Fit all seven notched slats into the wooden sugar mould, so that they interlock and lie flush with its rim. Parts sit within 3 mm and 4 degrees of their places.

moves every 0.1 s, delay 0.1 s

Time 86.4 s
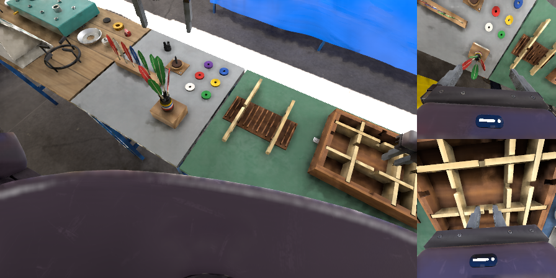C566 R645644299500600500586500449027e631550230 L471578366500600500599500484110e428505304

R450501523e499496524
R449500525
R450499526
R451498526
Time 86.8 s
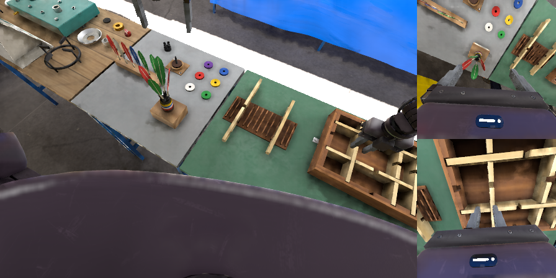C566 R623645310500600500586500449027e630549241 L471578366500600500599500484110e428505304

R452498524
R452499522e490498535
R453499521
R453498521
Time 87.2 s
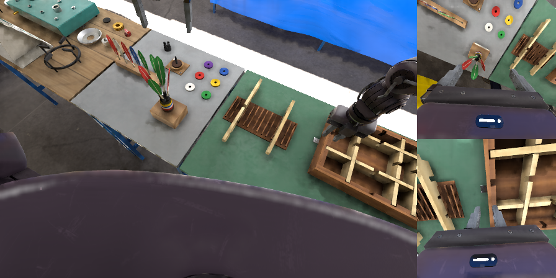C566 R602644320500600500586500449027e625548256 L471578365500600500599500484110e428505304

R453499521
R454499522
R452499523e475501540
R450498524e471500541
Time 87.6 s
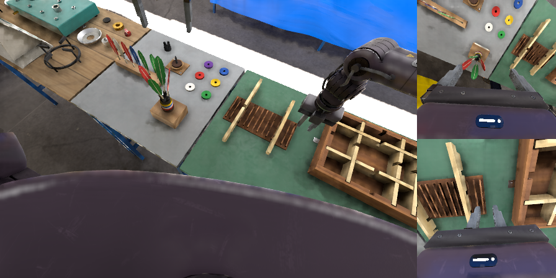C566 R581644330500600500586500449027e617549272 L471578365500600500599500484110e428505304

R452498524e468501538
R453499524
R452500524
R452500522
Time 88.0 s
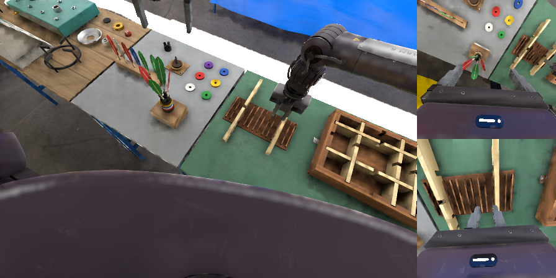C566 R559645341500600500586500449027e602551287 L471579365500600500599500485110e428505303

R454498522
R457500521
R461504519
R467508515e462505514
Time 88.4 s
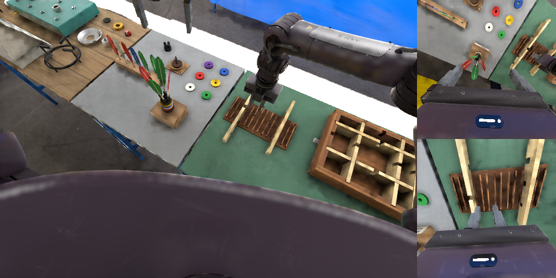C566 R540646351500600500586500449027e584554296 L471579365500600500599500484110e428505303

R480510509e472505510
R492509504
R499506500
hold
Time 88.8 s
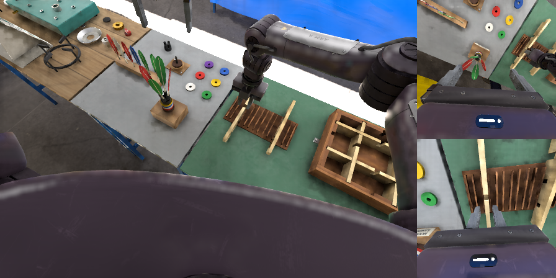C566 R534649354500600500586500449027e577555299 L471578365500600500599500484110e429505303

hold
hold
hold
hold
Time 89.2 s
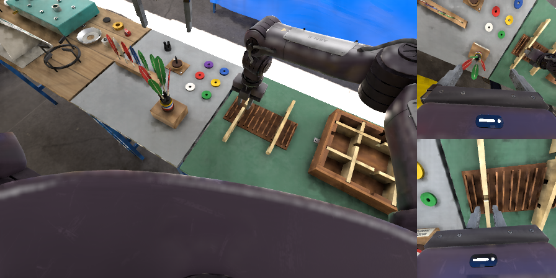C566 R534649354500600500586500449027e577555299 L471578365500600500599500484110e429505303

R501499498
R502500498
hold
hold
R501499498
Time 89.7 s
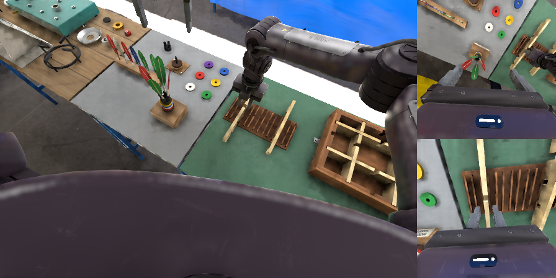C566 R535649354500600500586500449027e577555299 L471578365500600500599500484110e429505303

hold
R500501499
R500504499
R500509498
R500514497
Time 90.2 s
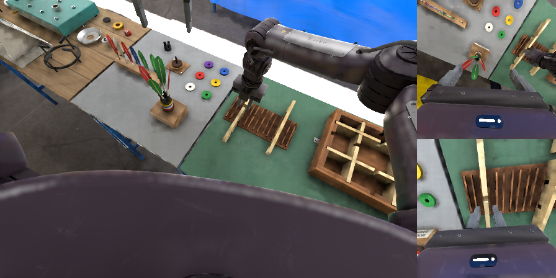C566 R535652354500600500586500449027e577556299 L471578365500600500599500484110e429505303

R500518498
R500519499
R501516499
R501512498
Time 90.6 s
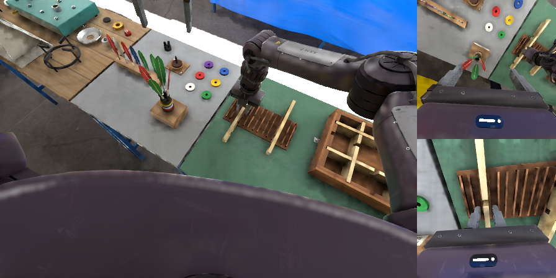C566 R535660354500600500586500449027e574561299 L471578365500600500599500484110e429505303

R500507498
hold
hold
R501499499500500500472
hold
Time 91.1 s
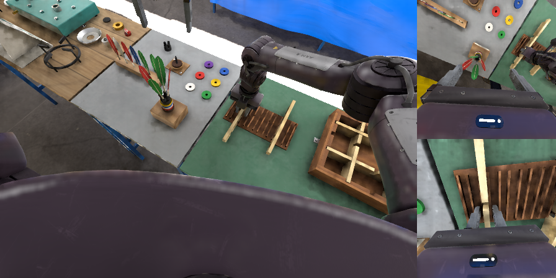C566 R534662354500600500586500449027e574562299 L471578365500600500599500484110e429505303

hold
hold
hold
hold
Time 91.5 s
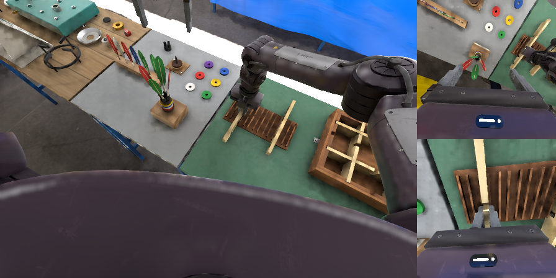C566 R535662354500600500586500449012e574562299 L471578365500600500599500484110e429505303

hold
hold
R501494499
R501488499
R501477498
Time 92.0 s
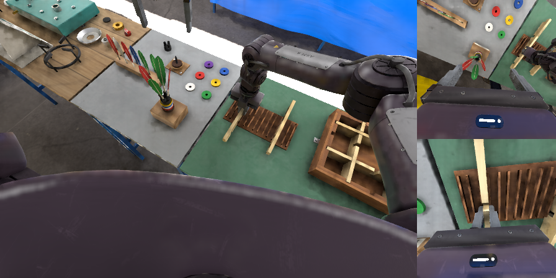C566 R535660354500600500586500449012e575561299 L471578365500600500599500484110e429505303

R502468497e506482501
R506462496500498500500e510477499
R512462494500496500500
R525475489500491500500
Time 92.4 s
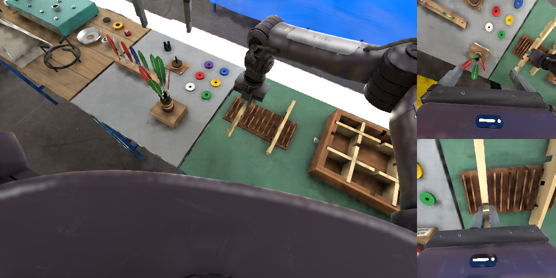C566 R537644353500600500588500452012e581552298 L471578365500600500599500484110e429505303

R537490484500486500500
R543497481500484500500
R544498480499484500500e532492483
R543499479499485500500e531492481
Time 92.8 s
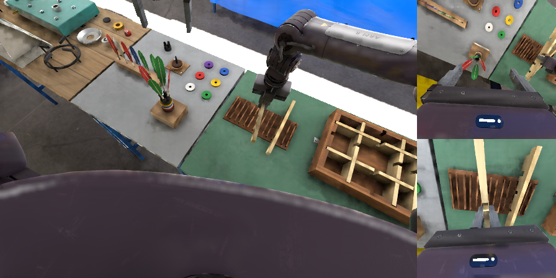C566 R555642346500600500597500474012e597548290 L471578365500600500599500484110e428505303

R543499480500485500500e529494478
R544500480500484500500e527494477
R545500480500484500500
R544500480500484500500
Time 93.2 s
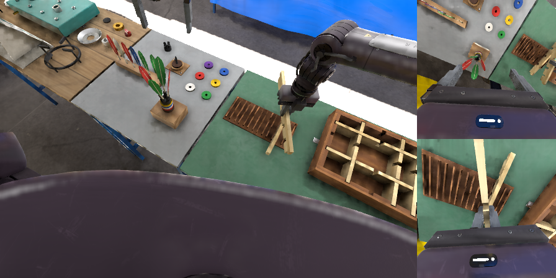C566 R575643337500600500600500498012e611546278 L471579365500600500599500484110e428505303

R542499479500484499500
R541498479500485499500
R541499479500485500500
R542499481500484500500
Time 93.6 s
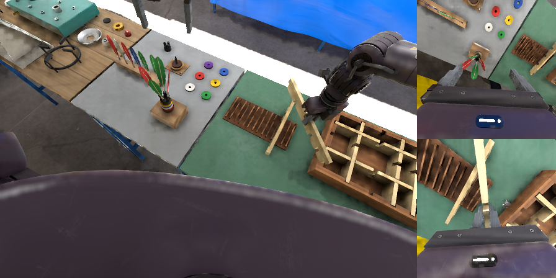C566 R594643329500600500597500523012e621545265 L471579365500600500599500484110e428505304

R542498482500484500500e511495478
R542497481500484499500
R541496481500484499500
R541497481500484500500
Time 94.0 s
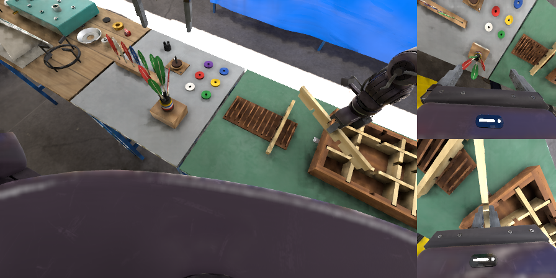C566 R613641321500600500589500546012e626543254 L471578365500600500599500484110e428505303

R541498481500484500500
R540499481500484499500
R540498481500484499500
R540498481500485499500
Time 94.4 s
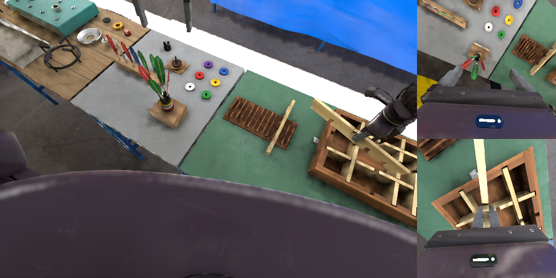C566 R632641313500600500574500567012e629544244 L471578365500600500599500484110e428505304

R541498480500485500500e502499490
R541498480500484500500
R540499482500485499500
R534504484500489499500
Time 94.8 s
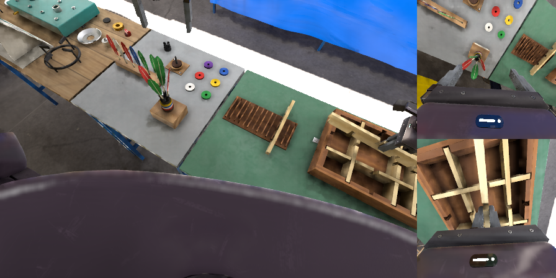C566 R651642305500600500557500582012e630545239 L471578365500600500599500484110e428505304

R526509487500493499500
R515512493
R505511499500499500500e500507510
R500505500
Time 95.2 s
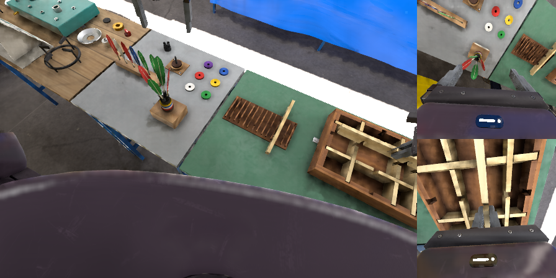C566 R659647302500600499551501586012e629547241 L471578365500600500599500484110e428505304

hold
hold
hold
hold
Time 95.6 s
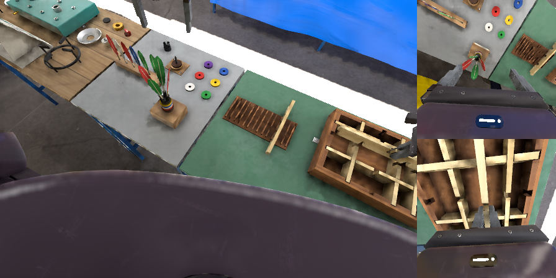C566 R659647302500600499551501586012e630547241 L471578365500600500599500484110e428505304

R499499499
R499500499
R499502499
R499503498501500500500
R499503498
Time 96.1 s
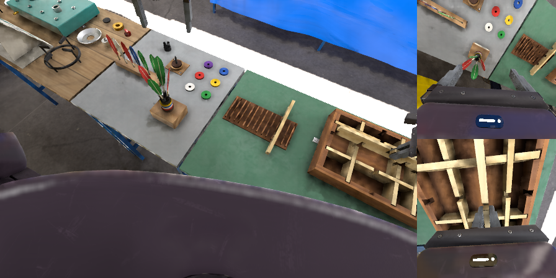C566 R659648302500600500551500586012e630547241 L471578365500600500599500484110e428505304

R498503498e499507503
R498503499e500505505
R498504498
R498503499
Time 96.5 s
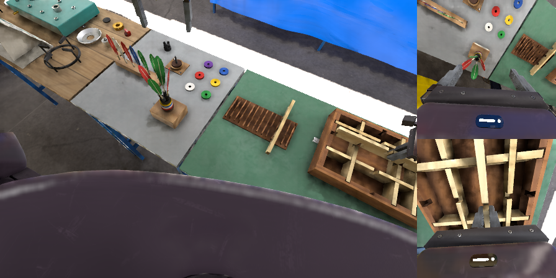C566 R659650302500600500551500586012e630549241 L471578365500600500599500484110e428505304

R499503499
R499503499500500500500
R499503499
R499503499
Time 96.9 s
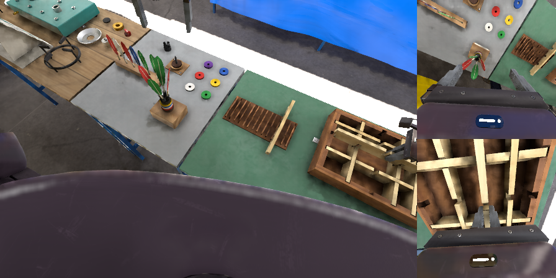C566 R659653302500600500551500586012e629549242 L471578365500600500599500484110e428505304

R499502500
R499500500
hold
hold
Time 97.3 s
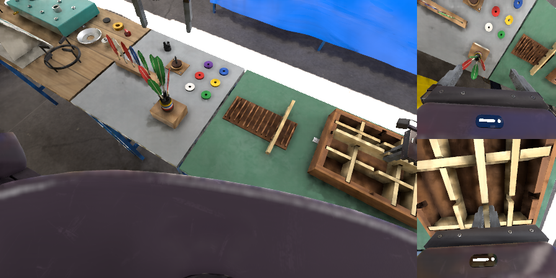C566 R659654302500600500551500586012e629550243 L471578365500600500599500484110e428505304

hold
hold
R497498499
hold
hold
R499498499
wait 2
R498500499
